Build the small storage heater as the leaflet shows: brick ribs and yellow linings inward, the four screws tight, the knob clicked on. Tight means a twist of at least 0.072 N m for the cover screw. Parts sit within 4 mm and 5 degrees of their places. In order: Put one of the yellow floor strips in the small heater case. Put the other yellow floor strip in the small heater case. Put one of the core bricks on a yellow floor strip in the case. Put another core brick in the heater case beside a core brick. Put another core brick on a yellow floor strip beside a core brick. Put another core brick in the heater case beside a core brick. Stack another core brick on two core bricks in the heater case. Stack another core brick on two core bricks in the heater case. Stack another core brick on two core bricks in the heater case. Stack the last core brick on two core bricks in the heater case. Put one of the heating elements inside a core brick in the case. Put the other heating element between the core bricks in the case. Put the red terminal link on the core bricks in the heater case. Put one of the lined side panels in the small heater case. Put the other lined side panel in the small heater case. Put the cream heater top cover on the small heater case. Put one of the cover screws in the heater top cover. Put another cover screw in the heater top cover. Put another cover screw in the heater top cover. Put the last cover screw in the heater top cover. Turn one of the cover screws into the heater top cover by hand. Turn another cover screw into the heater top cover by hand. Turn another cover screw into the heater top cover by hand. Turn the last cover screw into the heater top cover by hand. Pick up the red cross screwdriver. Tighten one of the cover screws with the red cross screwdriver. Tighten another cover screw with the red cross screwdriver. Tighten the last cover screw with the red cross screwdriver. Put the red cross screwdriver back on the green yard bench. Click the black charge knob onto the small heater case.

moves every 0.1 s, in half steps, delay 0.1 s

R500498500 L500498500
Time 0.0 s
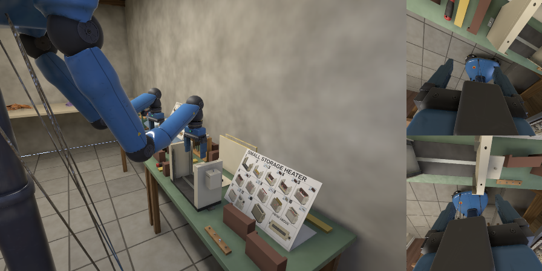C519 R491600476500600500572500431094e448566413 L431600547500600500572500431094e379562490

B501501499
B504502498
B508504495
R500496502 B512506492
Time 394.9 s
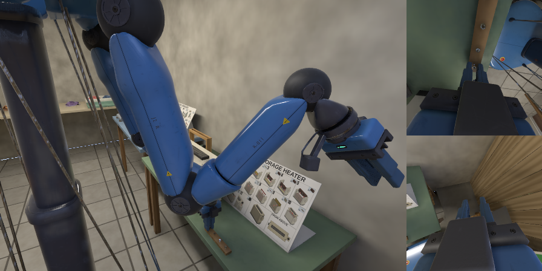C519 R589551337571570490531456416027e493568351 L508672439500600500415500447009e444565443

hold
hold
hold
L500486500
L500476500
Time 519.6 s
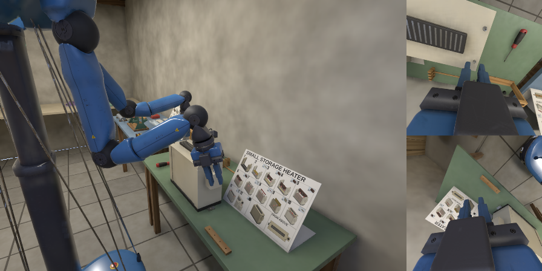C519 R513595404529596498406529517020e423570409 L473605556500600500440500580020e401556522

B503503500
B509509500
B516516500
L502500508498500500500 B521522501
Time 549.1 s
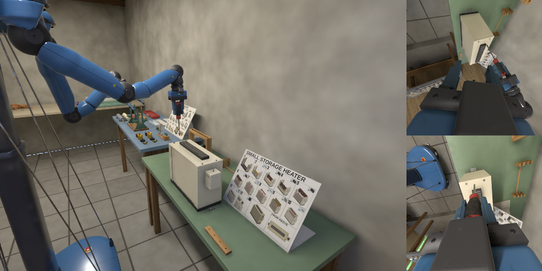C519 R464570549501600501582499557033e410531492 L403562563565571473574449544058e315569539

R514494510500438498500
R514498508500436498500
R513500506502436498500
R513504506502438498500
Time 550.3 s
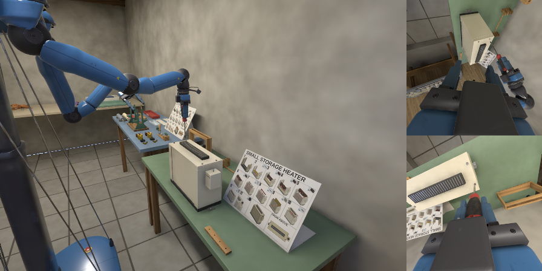C519 R472574554502600502462499593033e415522495 L403562563565571473574449544058e315569539

R500494500500494500500
hold
hold
hold
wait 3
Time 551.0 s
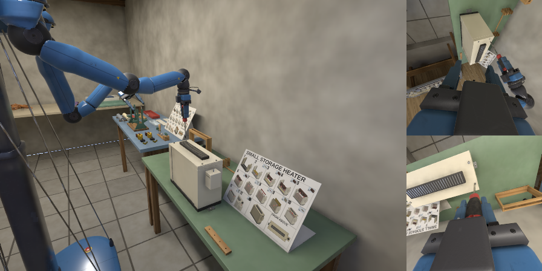C519 R472575554503600502455499589033e415521495 L403562563565571473574449544058e315569539

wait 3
R505508503
R507518505500500502500
R505514503
R502508502
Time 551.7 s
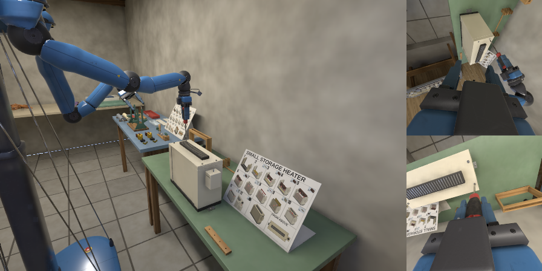C519 R473578554502600502455499590033e416519496 L403562563565571473574449544058e315569539

R500504500
R500504498500506500500
R500502498500538500500
R500502498502570502500
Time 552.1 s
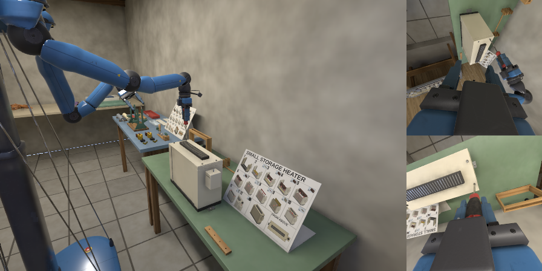C519 R474579554502600503461498592033e417518496 L402562563565571473574449544058e315569539

R500502498502586502500
R498502498502588502500
R498502498502588502500
R498502498502588502500
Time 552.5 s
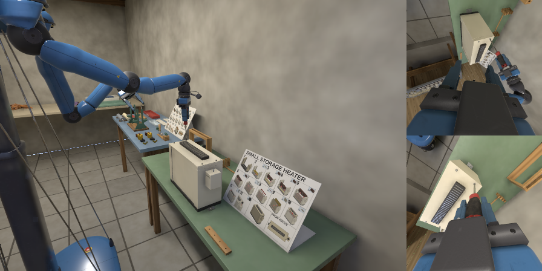C519 R473579554502600503523497597033e416520495 L402562563565571473574449544058e315569539

R498502498502590502500
R498502500502590502500
R498500500502588502500
R498500500502588502500
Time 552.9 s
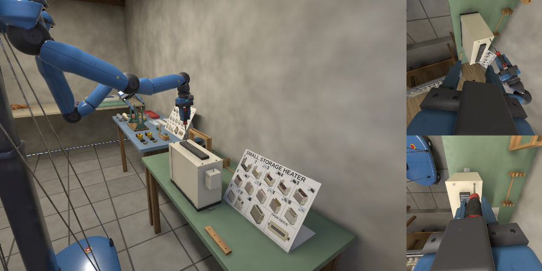C519 R472579554502600502579497561033e416521495 L402562563565571473574449544058e315569539

R498500502502588502500
R498500502502590502500
R500500502502590502500
R500500502502588502500
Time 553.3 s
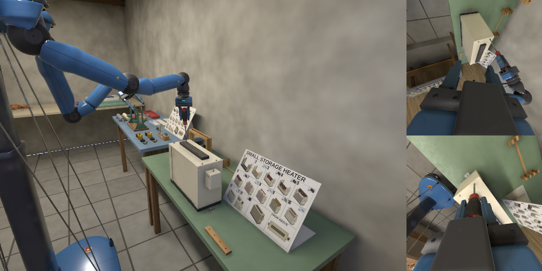C519 R472579554502600502600498498033e415522495 L402562563565571473574449544058e315569539

R500500502502588502500
R500500502502584502500
R502500502500554500500
R502500500500522500500
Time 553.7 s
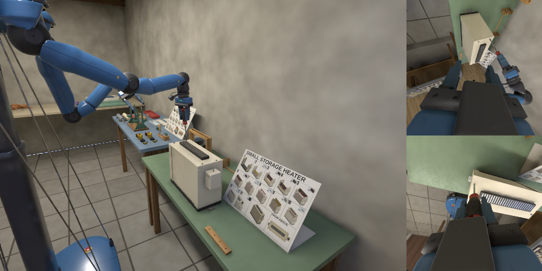C519 R472579554502600502581500442033e415521496 L402562563565571473574449544058e315569539

hold
hold
R502500498500492498500
R502498498500482498500
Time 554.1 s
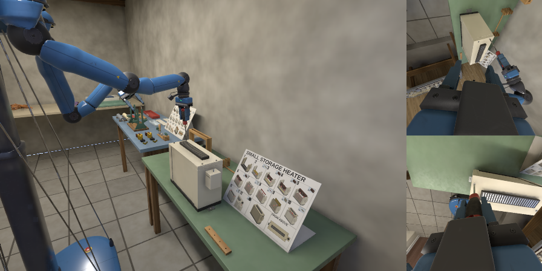C519 R472579554502600502580500439033e415521496 L402562563565571473574449544058e315569539

R505480495500482498500
R512462489500484498500
R531462470498468498500
R549472448498448498500
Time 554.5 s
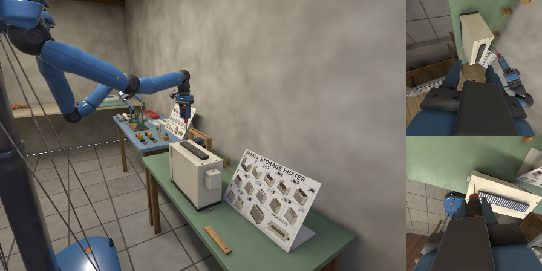C519 R474575553503600502588499452033e415522495 L403562563565571473574449544058e315569539

R557478436498438498500
R557480434498436498500
R556480432498436498500
R554482431500436498500
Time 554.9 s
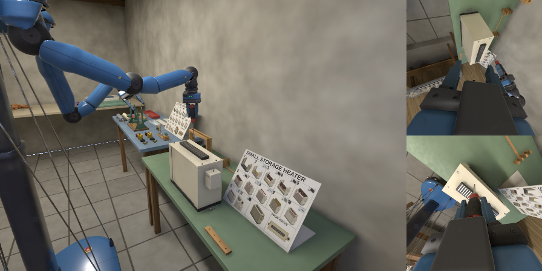C519 R486571539503600502600497497033e422521489 L403562563565571473574449544058e315569539

R550486429498434498500
R545490426498434498500
R545492426497436496500
R544498424497436496500
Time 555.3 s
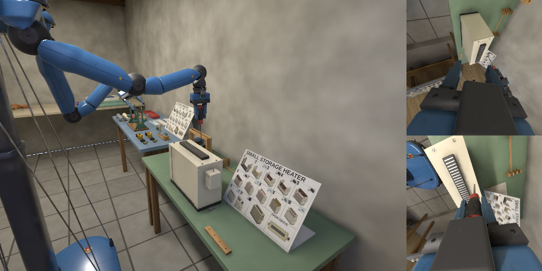C519 R497569522503600502589496546033e427521481 L403562563565571473574449544058e315569539

R544500424498434498500
R542504423498434498500
R538506423498436498500
R534510422498436498500
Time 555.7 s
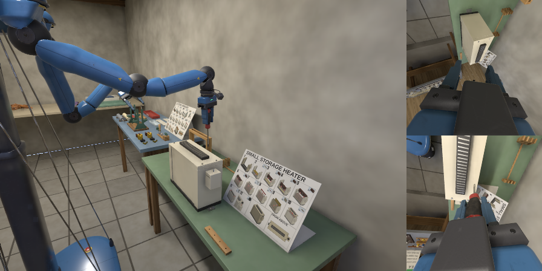C519 R507571505503600502556497583033e432521472 L403562563565571473574449544058e315569539

R532510421497436496500
R528510425498440498500
R520504443498456498500
R511500463498472498500
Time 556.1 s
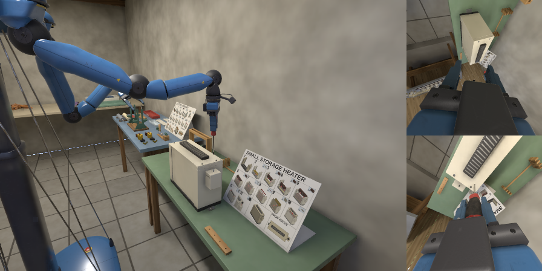C519 R513574490503600502517498598033e435521463 L403562563565571473574449544058e315569539

R505498483498486498500
hold
R498494502500500500500
hold
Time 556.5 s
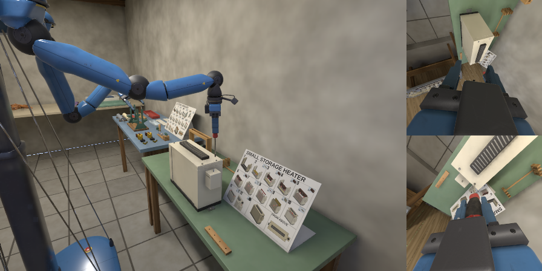C519 R515575485504600501504499600033e436522461 L403562563565571473574449544058e315569539

hold
hold
hold
hold
hold
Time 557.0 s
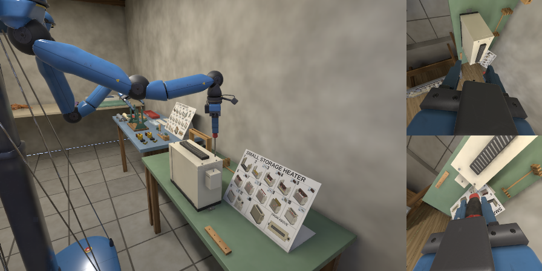C519 R514575485504600501504498600033e436522461 L403562563565571473574449544058e315569539

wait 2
R504506501
R510516500
R508514500500498502500
R502508502
